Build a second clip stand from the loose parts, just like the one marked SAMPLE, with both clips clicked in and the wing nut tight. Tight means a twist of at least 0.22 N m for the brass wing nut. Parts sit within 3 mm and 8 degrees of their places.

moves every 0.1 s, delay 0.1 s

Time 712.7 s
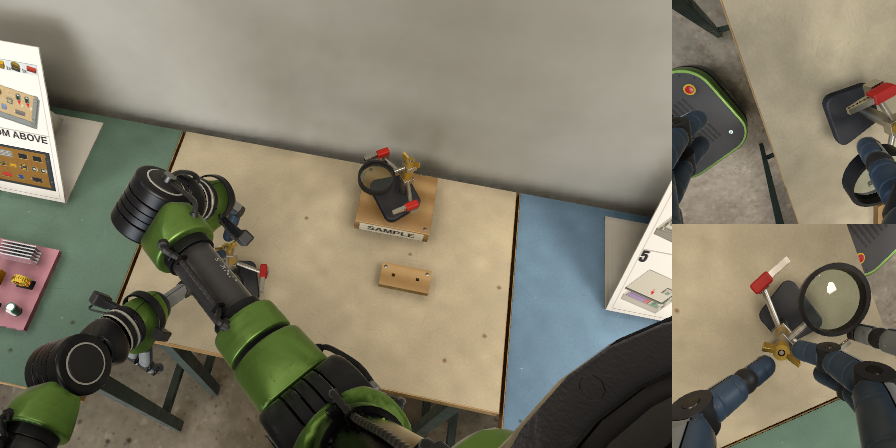C564 R459713345501600499449499414021t500484645i512515646m488531646e503642265 L441725314514596522550474582120t500569646i512432646m488432647e409644208

R501502502501556501500
R501500503501568500500
R503499502500571500500 Lt500501500
R505499499500571500500
R506499498500571501500t500501500i500500501
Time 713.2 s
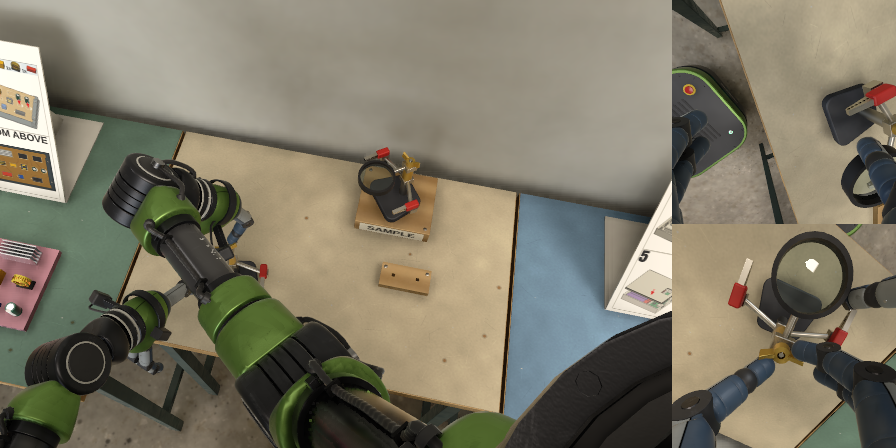C564 R459715346500600500407500463022t500484645i512515646m488531646e495636275 L441725315514596522550474582120t500569646i512432646m488432647e409644209

R506499497501570502500t500502500
R506499496503570505500
R505499496504570507500
R504499496502571506500
R503499496497571504500t500498500
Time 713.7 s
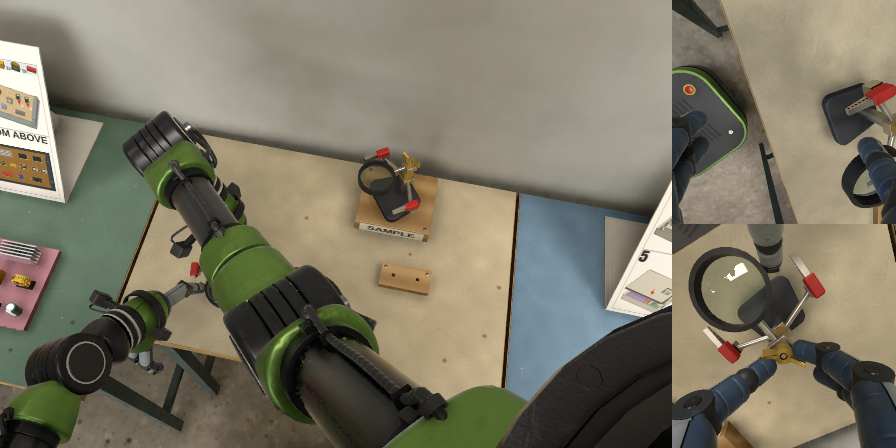C564 R461715346497600505417495555020t500485645i512515647m488531646e494631285 L441725315514596522550474582120t500569646i512432646m488432647e409644208

R501499496493571501500t500497500
R500499497491570499500t500496501i500499499
R500499497493570499500t500496501i500499498
R500499496496570500500
R499499495499571501500t500500499
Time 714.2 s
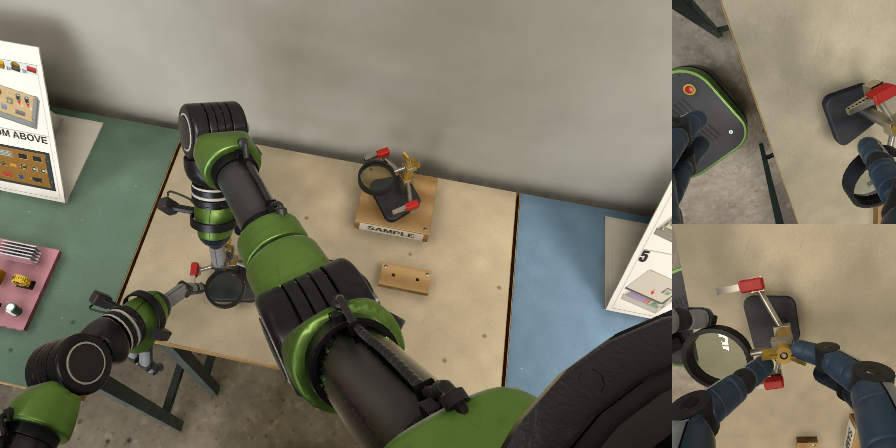C564 R461715345500600501520499598023t500482646i512514646m488531646e501632287 L441725314514596522550474582120t500569646i512432646m488432647e409644208

R499498495500563501500t500503499i500501500
R500498497501523502500t500506499i500501501
R502499499502478502500 Lt500499500
R503499501506445502500t500501500i500499501
R502497501510433502500t500498500i500498501
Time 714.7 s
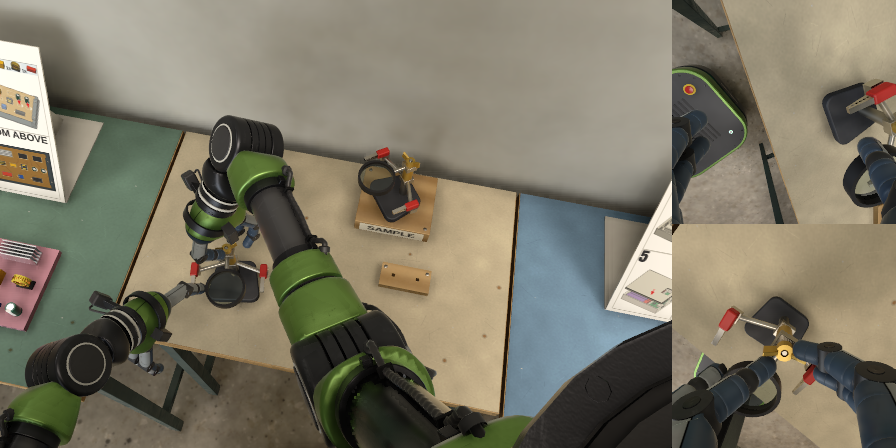C564 R461714343500600501576500565021t500485645i512516646m488531646e507638278 L441725314514596522550474582120t500569646i512432646m488432647e409644208

R501493501512430501500i500499500
R501490500514430499500 Lt500501499
R500488500513430495500
R500488501510430492500
R498490502505430489500 Lt500501500
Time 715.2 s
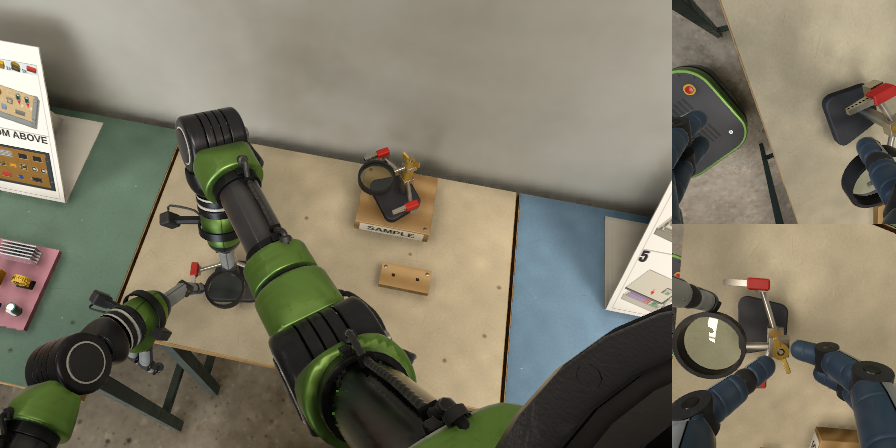C564 R461712345490598515476483596021t500484645i512514647m488531646e503637279 L441725314514596522550474582119t500569645i512432646m488432647e409644208

R497492503500430487500
R496495502496429486500
R496497502495429487500
R496500500495429489500
R497502499496429492500
